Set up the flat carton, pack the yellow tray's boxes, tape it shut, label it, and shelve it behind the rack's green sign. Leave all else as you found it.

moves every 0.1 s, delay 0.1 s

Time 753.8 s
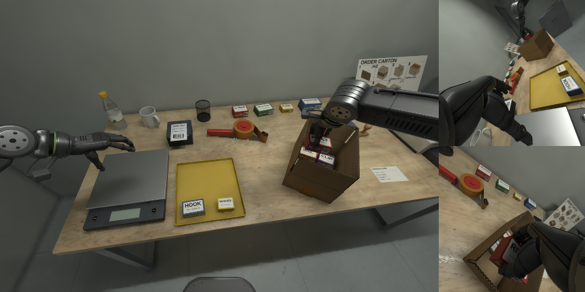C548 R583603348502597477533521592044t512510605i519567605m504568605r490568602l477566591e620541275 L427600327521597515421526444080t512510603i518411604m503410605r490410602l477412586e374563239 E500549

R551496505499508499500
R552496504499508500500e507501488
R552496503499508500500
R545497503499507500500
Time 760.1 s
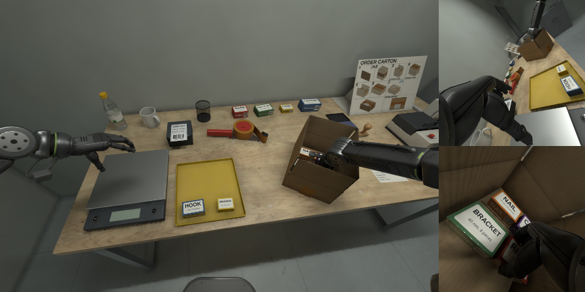C548 R608655350499597475546522586044t512510604i517567605m503567605r490567602l477565591e614562283 L427601327521597515421526444080t512510603i518411604m503410605r490410602l477412586e374565239 E500549

hold
hold
hold
Rt501534491r500495499
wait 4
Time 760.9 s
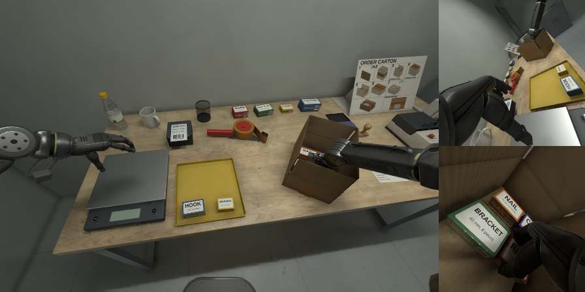C548 R608656351499597476546522586045t512510605i517567605m503567605r489567602l476565591e614562283 L427601327521597515421526444080t513510603i518411604m503410605r490410602l477412586e374565239 E500549

hold
Rt500523496i500488499m500493499r500497500l500498500
Rt500506500i500497500m500498500r500499500l500499500
Rt500499500i500501500m500501500r500501500l500501500
Rt500499500i500502500m500502500r500502500l500502500
Rt500499500i500502500m500503500r500503500l500503500
Rt500499500i500502500m500503500r500503500l500503500
Rt500493499i500507500m500507500r500507500l500509500
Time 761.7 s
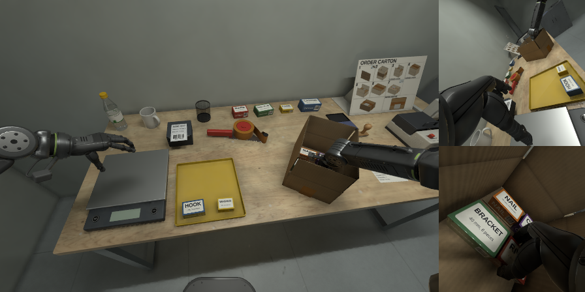C548 R608656351499597476546522586050t512507605i517570605m503570605r489569602l477567591e614562283 L427601327521597515421526444080t512510603i518411604m503410605r490410602l477412586e374565239 E500549

Rt500492500i500510500m500510500r500509500l500511499
Rt500494500i500507500r500507500
Rt500498500i500502500
hold
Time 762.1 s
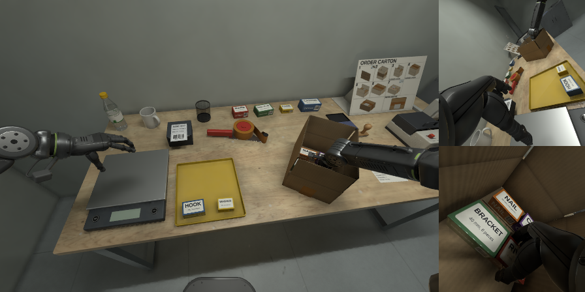C548 R608656351499597476546522586066t512500604i517578606m503579606r489578602l476578591e614562283 L427601327521597515421526444080t513510603i518411604m503410605r490410602l477412586e374565239 E500549

Rt500501500
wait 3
R500498499
R500496499
R501492500
R501487499m500499500
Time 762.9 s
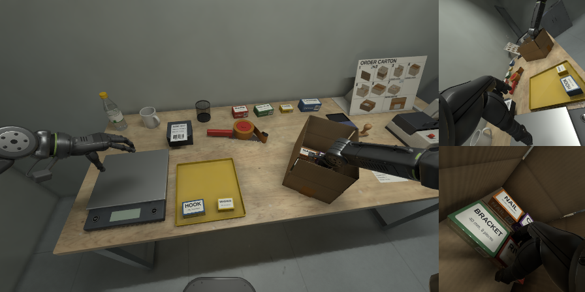C548 R608655351499597476546522586065t512501604i517578606m503580605r489578602l477579590e614561283 L427601327521597515421526444080t512510603i518411604m503410605r490410602l477412586e374565239 E500549

R501481499m500498500
R500475498
R501468498
R500462499
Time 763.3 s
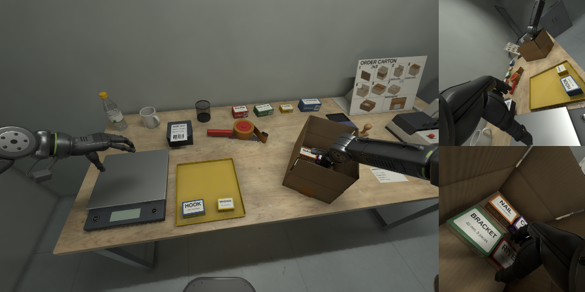C548 R609648351499597476546522586064t512501604i517578606m503578605r489578602l477579590e617558280 L427601327521597515421526444080t512510603i518411604m503410605r490410602l477412586e374565239 E500549

R500455499e509480489
R498449499
R500441499
R501436498
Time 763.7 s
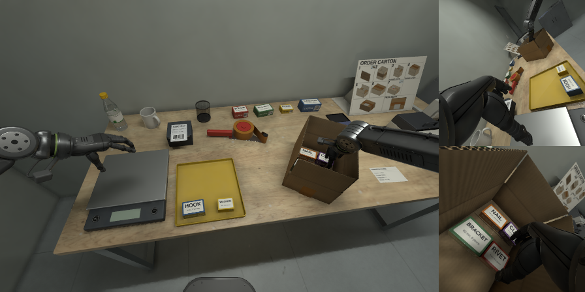C548 R608632351499597476546522586064t512501604i517578606m503578605r489578602l477579590e620552275 L427601327521597515421526444080t512510603i518411604m503410605r490410602l477412586e374565239 E500549

R501436499
R500442499
R500455500499499501500e502485494
R497469500
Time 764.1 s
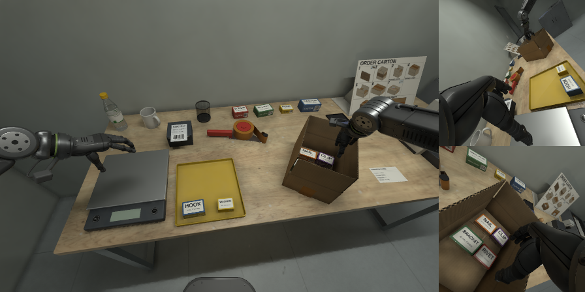C548 R609613351499597476546522586064t512501604i517578606m503578605r489578602l477579590e623547271 L427601327521597515421526444080t513510603i518411604m503410605r490410602l477412586e374565239 E500549

R492482497500497502500
R484490494501495502500
R474494489502494503500
R464496486502493503500
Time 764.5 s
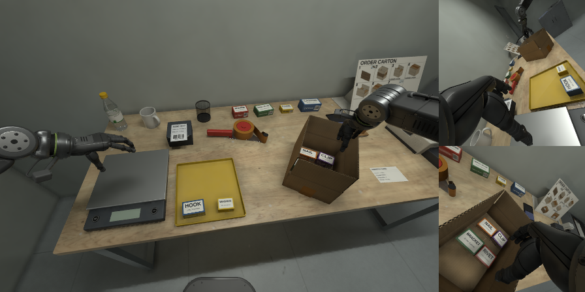C548 R604608349498597477541522588064t512501604i517578606m503578605r489578602l477579590e623545269 L427601327521597515421526444080t512510603i518411604m503410605r490410602l477412586e374564239 E500549

R455496483502493503500
R448495481502493503500
R441495479501493504500e496495506
R437495479501493504500
